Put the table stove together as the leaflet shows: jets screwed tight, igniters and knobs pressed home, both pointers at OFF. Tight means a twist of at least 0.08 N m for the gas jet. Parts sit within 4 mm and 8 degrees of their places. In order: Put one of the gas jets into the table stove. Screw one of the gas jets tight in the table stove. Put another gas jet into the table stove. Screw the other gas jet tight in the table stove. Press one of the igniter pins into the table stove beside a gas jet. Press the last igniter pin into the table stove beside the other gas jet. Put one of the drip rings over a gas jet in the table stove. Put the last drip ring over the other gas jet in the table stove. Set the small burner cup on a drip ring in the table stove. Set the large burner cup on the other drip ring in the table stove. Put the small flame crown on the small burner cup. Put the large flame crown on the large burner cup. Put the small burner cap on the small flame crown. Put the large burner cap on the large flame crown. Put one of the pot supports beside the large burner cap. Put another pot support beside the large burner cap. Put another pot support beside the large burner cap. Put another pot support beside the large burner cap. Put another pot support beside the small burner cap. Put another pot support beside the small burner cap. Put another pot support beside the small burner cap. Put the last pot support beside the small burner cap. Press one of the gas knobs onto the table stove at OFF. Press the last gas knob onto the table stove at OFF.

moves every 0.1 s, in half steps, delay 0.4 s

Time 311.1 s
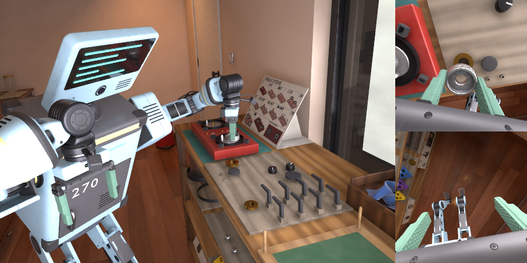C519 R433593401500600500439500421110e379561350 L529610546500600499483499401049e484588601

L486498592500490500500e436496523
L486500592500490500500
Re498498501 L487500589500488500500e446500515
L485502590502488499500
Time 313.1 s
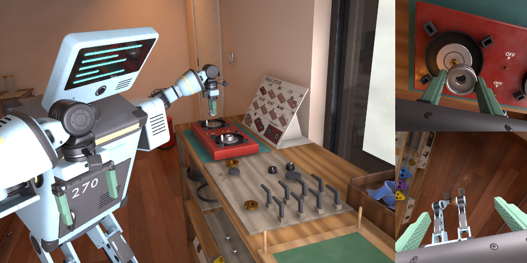C519 R433593401500600500439500421110e379561350 L513613642500600499523499403049e448585612

hold
hold
L502500499
L502504499
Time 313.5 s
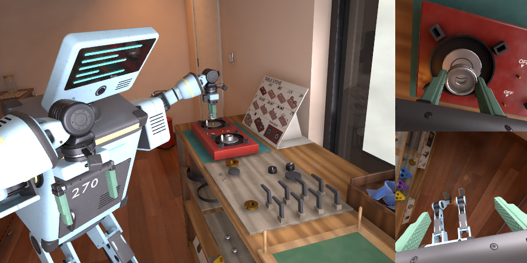C519 R433593401500600500439500421110e379561350 L513618644500600500524500403049e447587612

L502508499
L500512500
L500512500
L499512498
L501512497
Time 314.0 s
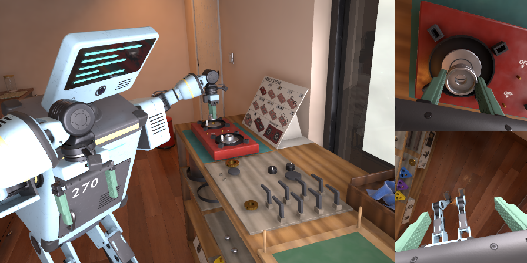C519 R433593401500600500439500421110e379561350 L514619644500600500524500403049e447587612

L502510499
L500510500
L498508501
L498508501
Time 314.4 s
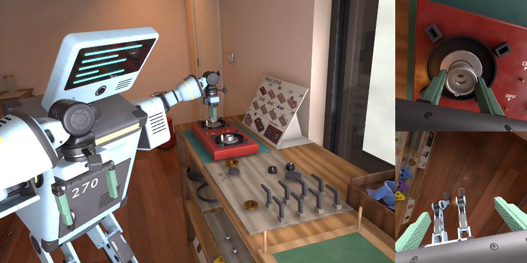C519 R433593401500600500439500421110e379561350 L514622644500600500524500403049e447589612

L500506500
L500506500
L500506500
L498506501
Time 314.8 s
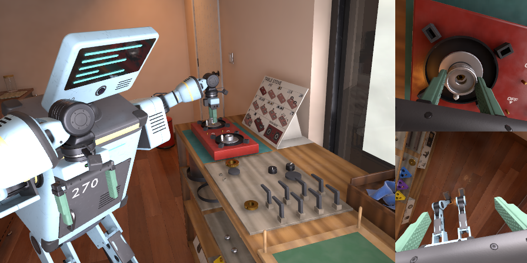C519 R433593401500600500439500421110e379561350 L514624644500600500524500403049e446590612

L500506500
L500506500
L502506499
L502506499
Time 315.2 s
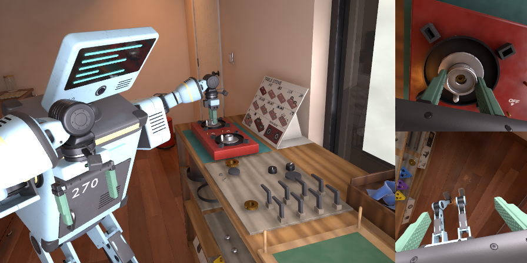C519 R433593401500600500439500421110e379561350 L513625644500600500524500403049e446590612

hold
L500504500
L500506500
L500500500
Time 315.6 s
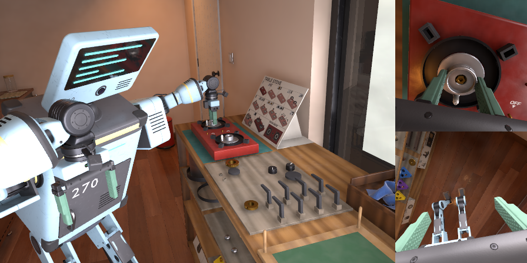C519 R433593401500600500439500421110e379561350 L514627644500600500524500403049e446591612

hold
hold
hold
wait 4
L499502503
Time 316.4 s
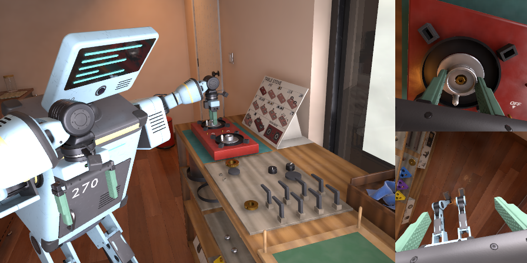C519 R433593401500600500439500421110e379561350 L514627644500600500524500403049e446591612

L499502503500500500514
L501502502500500500512
hold
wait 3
L500484500
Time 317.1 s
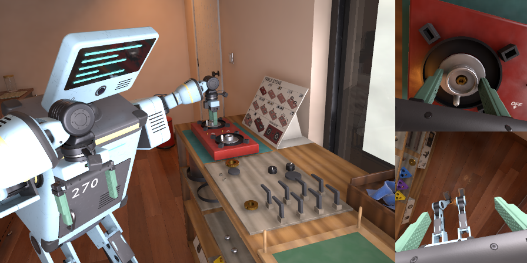C519 R433593401500600500439500421110e379561350 L514627644500600500524500403061e446591612

L500468500
L500448494
L502436482500502500500
L507446453500504500500
L509466425500506500500
L510486409500508500500
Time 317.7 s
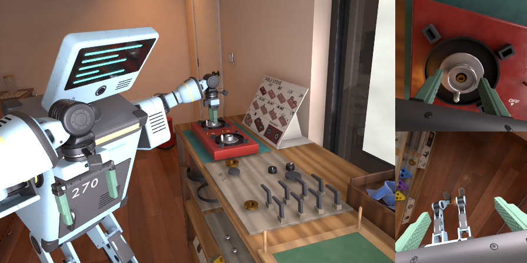C519 R433593401500600500439500421110e379561350 L514622644500600500524500403061e447588612

L511496405500510500503
L510500403498510501500
L510500403498508501497e508504499
L513502404498508501500
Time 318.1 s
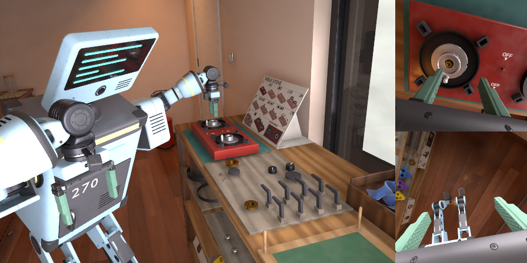C519 R433593401500600500439500421110e379561350 L515612632501600500521500402061e447588612

L512504402498508501500
L512504402498508501500
L512504402498508501500
L512502402498510501500
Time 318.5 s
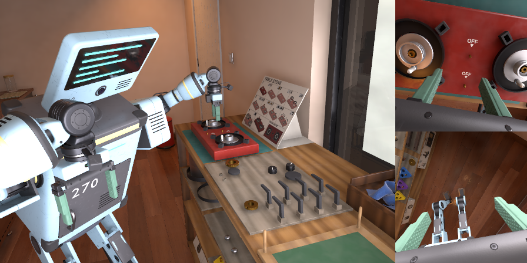C519 R433593401500600500439500421110e379561350 L517612612501600501514500401059e448590612

L510500403498510501500
L508500404500508500503e540488494
L506498404500508500500
L505498407498508501495
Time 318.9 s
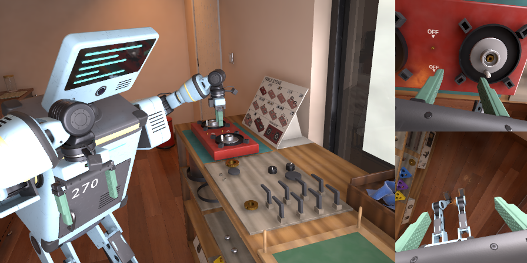C519 R433593401500600500439500421110e379561350 L520613591500600500508500400059e454591611

L507500406498510501500
L509500406497510499500
L510500403498508501500
L511500405500508500500
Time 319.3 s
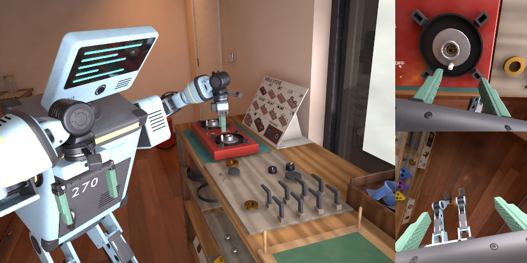C519 R433593401500600500439500421110e379560351 L521612573500600501502501400062e461589610

L509500406500508500500
L508502404498508501500
L512504402498508501503
L512506402500510500500
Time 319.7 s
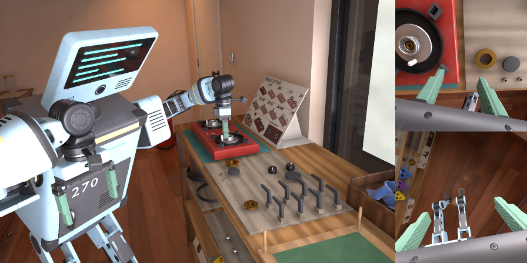C519 R433593401500600500439500421110e379560350 L523612550500600500495500400057e479585604

L513506404500510500496
L513506404499508498500
L514506404497508499500
Re498500501 L514506402498508501500e557470429
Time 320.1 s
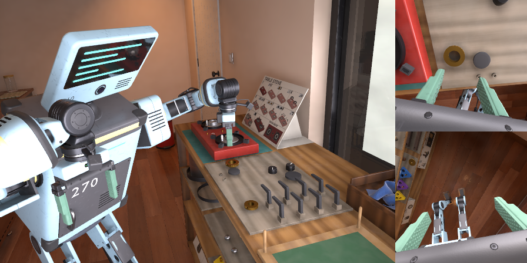C519 R433593401500600500439500421110e379560350 L525613529500600500489500401060e495581593

L513506404500508500500
L511504405499508498500
L508506404497508499500
L507506402498508501500
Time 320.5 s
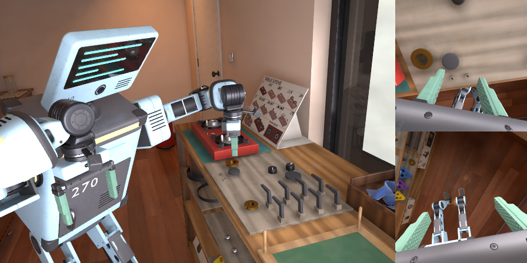C519 R433593401500600500439500421110e379560350 L528614509500600500482500402056e508576578

L508504404500510500500
L507506406500510500500
L508514410499508498500
L509532423499506498500
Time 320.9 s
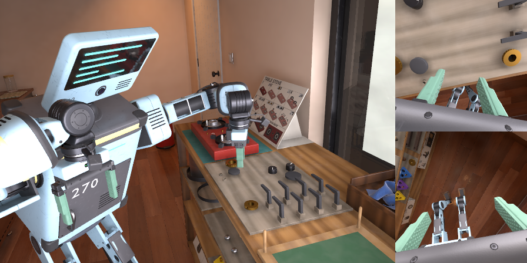C519 R433593401500600500439500421110e379560351 L530616488500600500477500403056e518570560

L508550440497504499500
L507558466498502501500
L504552486
L501540497
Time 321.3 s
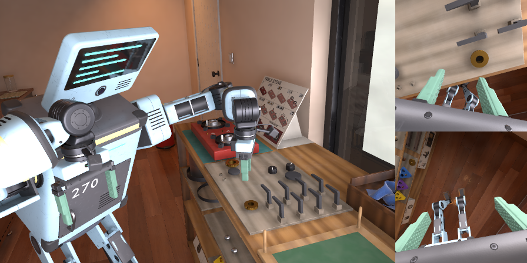C519 R433593401500600500439500421110e379560351 L531617470500600500471500404056e522568546

L500524500
L502512499
hold
L500500500
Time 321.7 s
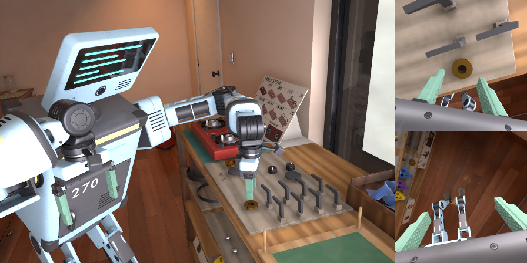C519 R433593401500600500439500421110e379560351 L533629461500600500469500405056e523571537

hold
hold
L498506501
L497516499
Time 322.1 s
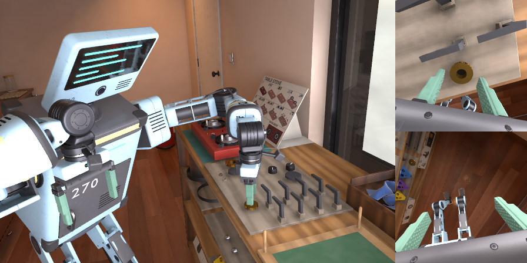C519 R433593401500600500439500421110e379560351 L533632461500600500469500405056e524572537

L499522498e501498496
L501522497
L501518497
L499516498
L500512500
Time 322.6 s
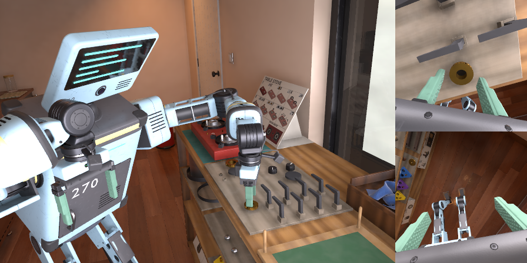C519 R433593401500600500439500421110e379560351 L533634461500600500469500405056e524572537

L500508500
L500504500
hold
hold
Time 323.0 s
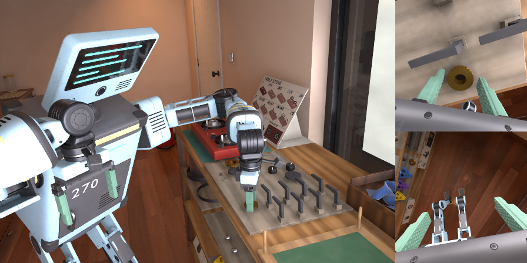C519 R433593401500600500439500421110e379560351 L533638461500600500469500405056e524573536

L500500500500500500460
L500500500500500500460
L500500500500500500460
L500500500500500500490
L500500500500500500490
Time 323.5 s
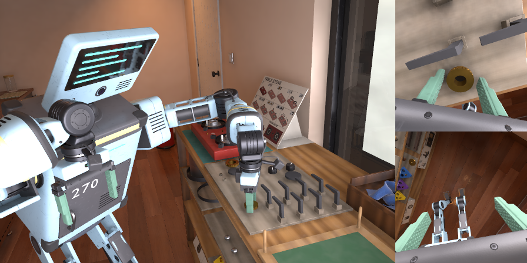C519 R433593401500600500439500421110e379560351 L533638461500600500469500405051e524573536

L500500500500500500490
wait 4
L500486500
L498468501
L496444501
L497428503
L499416503
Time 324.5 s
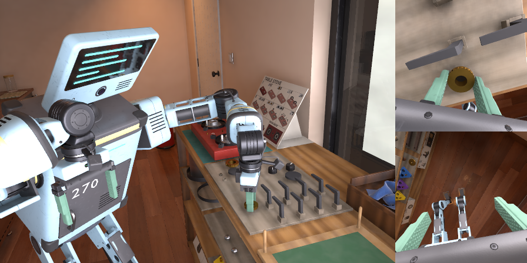C519 R433593401500600500439500421110e379560351 L533638461500600500469500405043e524572536

L500414506
L500428530500496500500
L500448559500492500500
L499472581500490500500e486506575
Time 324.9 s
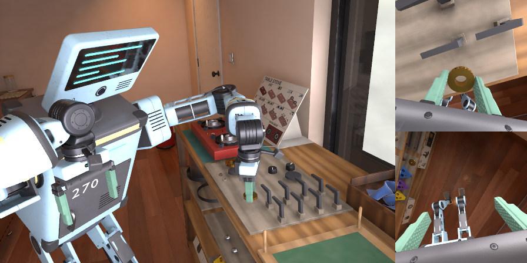C519 R433593401500600500439500421110e379560351 L532626461500600499469499405043e522566538

L499488592500488500500
L499496594500488500500
L497498592503488501500
L495500593503488501500
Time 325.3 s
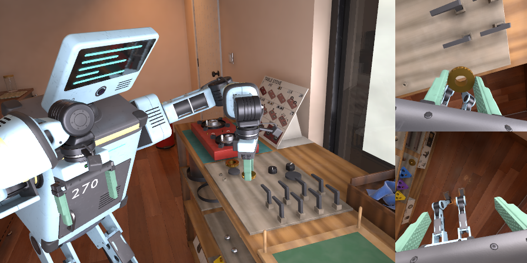C519 R433593400500600500439500421110e379560351 L532612470500600499473499404043e520562548

L496500595500488500500
L496498597500488500500
L498498596501488502500
L499498594503486501500
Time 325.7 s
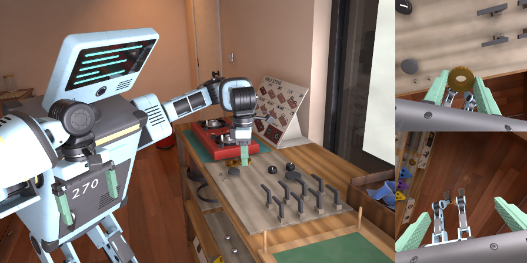C519 R433593401500600500439500421110e379560351 L532611490500600500481500402043e514567567

L499498592502486499500
L498498594502488499500
L497500599500488500500
L497498599500488500500e445542549
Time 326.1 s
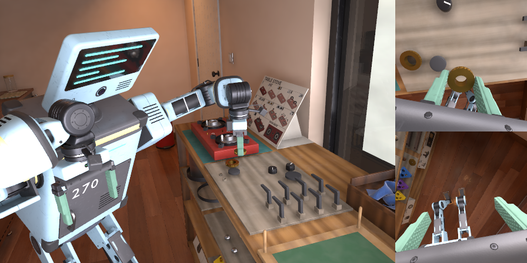C519 R433593401500600500439500421110e379560351 L531611510500600499491499400043e505575583

L498496596502488499500
L499498594503488501500e448530538
L499502594501488502500e443520537
L498500594500488500500e439504537
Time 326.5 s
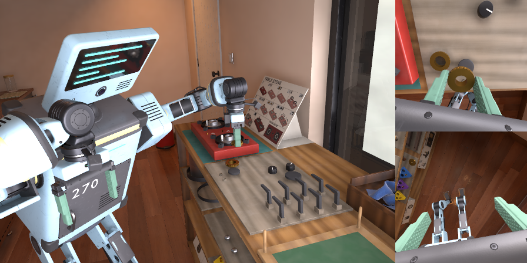C519 R433593401500600500439500421110e379560351 L531611531501600499500499400043e493585595

L496496595502488499500e438496535
L496496595502488499500e442494529
L498498594500486500500e445496524
Re502504499 L497500592500486500500
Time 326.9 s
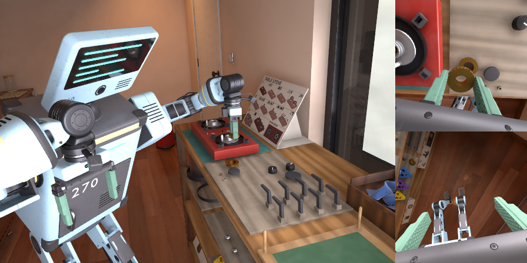C519 R433593401500600500439500421110e379560350 L530611551500600499509499400043e480589603

L497506586502488499500e456502514
L497520563
L498530537500496500500
L499532515
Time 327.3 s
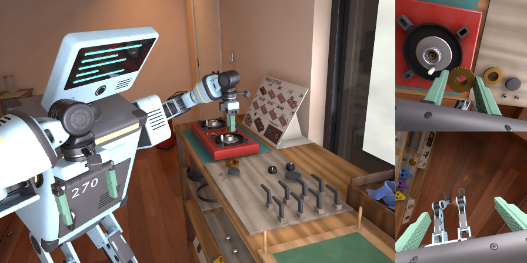C519 R433593401500600500439500421110e379560350 L529610572500600499519499402043e469589608

L499522504
L500512500
L499504498
hold
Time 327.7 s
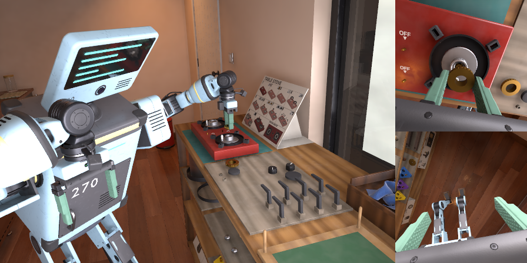C519 R433593401500600500439500421110e379560350 L529615584500600499524499403043e462590610

hold
hold
L500504500
L499508498
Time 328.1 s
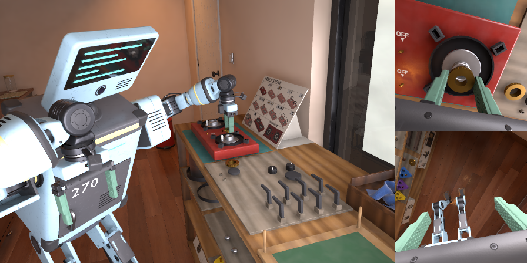C519 R433593401500600500439500421110e379560350 L529617584500600499523499403043e462590610

L499510498
L500510500
L500510500
L500510500
L500508500
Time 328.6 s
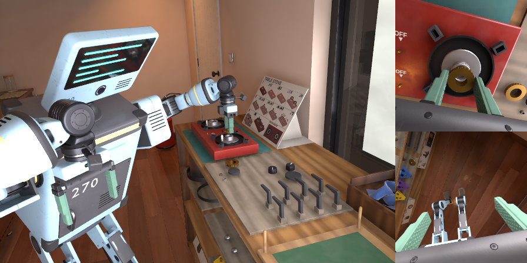C519 R433593401500600500439500421110e379560350 L529619583500600499523499403043e461591610

L500506500
L499506498
L499506498
L500504500
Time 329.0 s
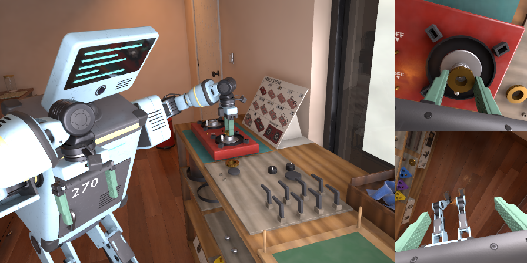C519 R433593401500600500439500421110e379560350 L529621583500600499523499403043e461591610

L501504502
L500506500
L500506500
L500504500
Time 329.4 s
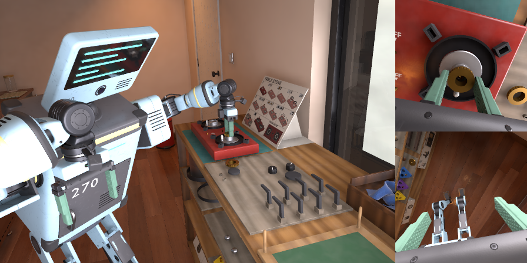C519 R433593401500600500439500421110e379560350 L529622583500600499523499403043e460591610

L498504501
hold
L500500500
hold
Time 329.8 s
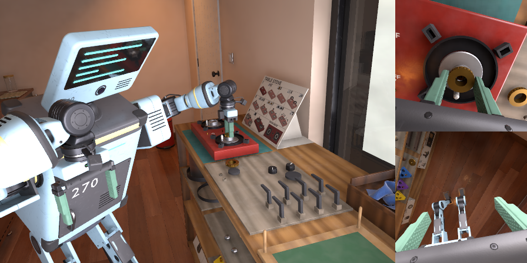C519 R433593401500600500439500421110e379560350 L529623583500600499523499403043e460592610

hold
hold
hold
hold
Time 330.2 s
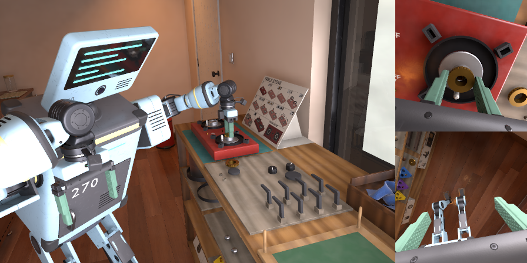C519 R433593401500600500439500421110e379560350 L529623583500600499523499403043e460592610

L498500501500500500524
hold
hold
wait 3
L500488500
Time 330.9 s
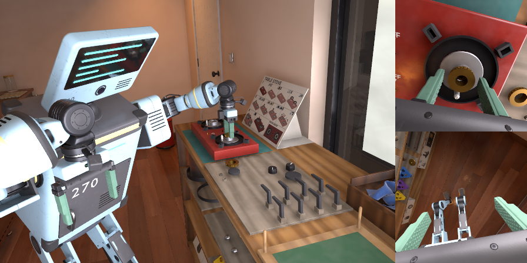C519 R433593401500600500439500421110e379560350 L529623583500600499523499403067e460592610

L501472497
L502456487
L499450473502498499500
L496464448500496500500
L495482425500496500500
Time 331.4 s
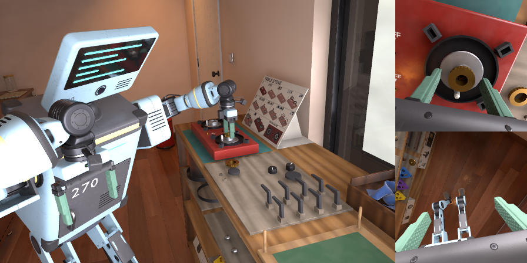C519 R433593401500600500439500421110e379560350 L529622583500600499523499403067e461591610

L495498415501494502500
L496504410501494502500
L496506410500494500500
L494506413
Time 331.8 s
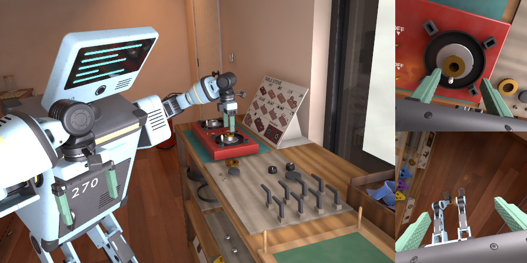C519 R433593401500600500439500421110e379560350 L528613575501600499525499403067e467590608

L495512415498496501500
L499520420498494501500
L499542439e527486486
L499564462
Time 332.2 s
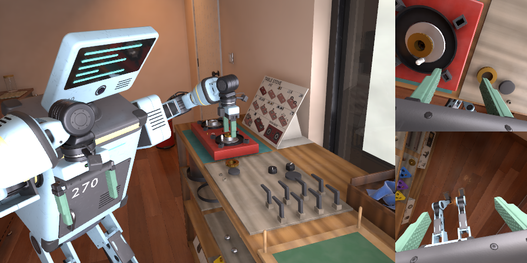C519 R433593401500600500439500421110e379560350 L527614556501600501529501404067e477588605

L500564483
L502554493
L501538497e496512501
L502524499
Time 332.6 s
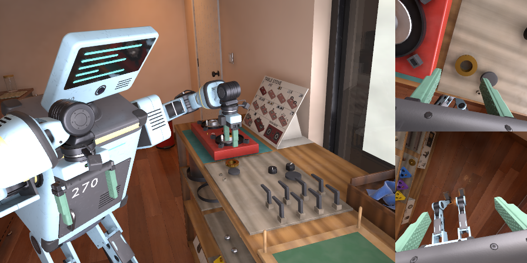C519 R433593401500600500439500421110e379560350 L527620541500600500532500405067e483585601

L500510500
hold
hold
hold
